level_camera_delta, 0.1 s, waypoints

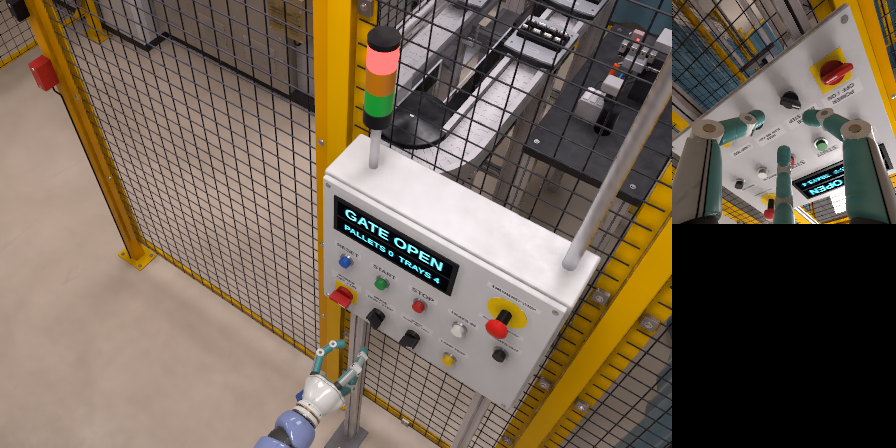R 51 1294 620, 58 2 81, -33 -90 27, 50, tips 0 -33 146, 28 16 146, -28 17 146. Camera 2390, 1 80 60, 100 -1 0

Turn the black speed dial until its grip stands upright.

R544497482497500501501t500500500i500500500m500500500
